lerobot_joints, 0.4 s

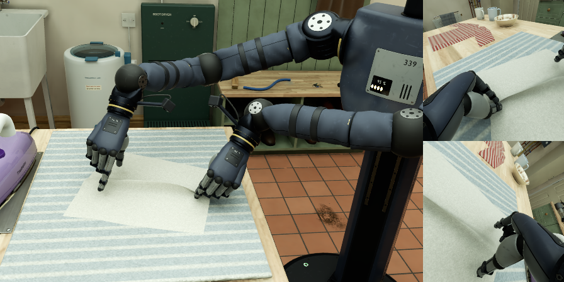R joints 52 52 -37 72 66 -64 -23, 655 -434 29, 7 -15 -99, 90 43 0, 63, tips 15 -8 124, 15 97 126, 6 44 74, -10 40 66, -21 39 60. L joints 79 -17 -97 67 -146 76 -50, 562 -243 15, 22 -43 -87, -90 -43 -2, 0, tips 17 -37 126, 17 -52 125, 7 -44 65, -10 -42 58, -22 -41 53. Torso joints 693. Camera 1215 257 597, -71 -52 -48, -61 79 5
{"right_j1.pos": 52.2, "right_j2.pos": 51.8, "right_j3.pos": -36.5, "right_j4.pos": 71.5, "right_j5.pos": 66.1, "right_j6.pos": -64.4, "right_j7.pos": -23.5, "right_grip.pos": 66, "right_thumb_x.pos": 15.1, "right_thumb_y.pos": -7.6, "right_thumb_z.pos": 124.4, "right_index_x.pos": 15.4, "right_index_y.pos": 97.4, "right_index_z.pos": 126.2, "right_middle_x.pos": 6.3, "right_middle_y.pos": 43.5, "right_middle_z.pos": 74.2, "right_ring_x.pos": -9.6, "right_ring_y.pos": 39.9, "right_ring_z.pos": 65.9, "right_little_x.pos": -21.4, "right_little_y.pos": 39.3, "right_little_z.pos": 59.6, "left_j1.pos": 78.6, "left_j2.pos": -16.6, "left_j3.pos": -97.4, "left_j4.pos": 67.4, "left_j5.pos": -145.8, "left_j6.pos": 76.2, "left_j7.pos": -50.4, "left_grip.pos": 0, "left_thumb_x.pos": 17.0, "left_thumb_y.pos": -36.6, "left_thumb_z.pos": 125.6, "left_index_x.pos": 16.6, "left_index_y.pos": -51.8, "left_index_z.pos": 125.4, "left_middle_x.pos": 6.5, "left_middle_y.pos": -44.0, "left_middle_z.pos": 65.4, "left_ring_x.pos": -9.8, "left_ring_y.pos": -41.6, "left_ring_z.pos": 58.2, "left_little_x.pos": -21.7, "left_little_y.pos": -40.9, "left_little_z.pos": 53.0, "t1.pos": 692.9}

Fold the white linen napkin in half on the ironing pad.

{"right_j1.pos": 55.2, "right_j2.pos": 48.7, "right_j3.pos": -34.5, "right_j4.pos": 61.4, "right_j5.pos": 73.9, "right_j6.pos": -69.2, "right_j7.pos": -28.8, "right_grip.pos": 66, "right_thumb_x.pos": 15.1, "right_thumb_y.pos": -7.7, "right_thumb_z.pos": 124.5, "right_index_x.pos": 15.6, "right_index_y.pos": 101.2, "right_index_z.pos": 125.0, "right_middle_x.pos": 6.3, "right_middle_y.pos": 43.5, "right_middle_z.pos": 74.3, "right_ring_x.pos": -9.7, "right_ring_y.pos": 39.9, "right_ring_z.pos": 65.6, "right_little_x.pos": -21.3, "right_little_y.pos": 39.3, "right_little_z.pos": 59.6, "left_j1.pos": 78.4, "left_j2.pos": -16.8, "left_j3.pos": -97.6, "left_j4.pos": 66.8, "left_j5.pos": -145.9, "left_j6.pos": 76.0, "left_j7.pos": -50.5, "left_grip.pos": 0, "left_thumb_x.pos": 16.0, "left_thumb_y.pos": -47.9, "left_thumb_z.pos": 122.1, "left_index_x.pos": 17.7, "left_index_y.pos": -44.2, "left_index_z.pos": 122.7, "left_middle_x.pos": 6.5, "left_middle_y.pos": -43.9, "left_middle_z.pos": 66.1, "left_ring_x.pos": -9.9, "left_ring_y.pos": -41.8, "left_ring_z.pos": 58.0, "left_little_x.pos": -21.4, "left_little_y.pos": -40.9, "left_little_z.pos": 53.0, "t1.pos": 692.7}
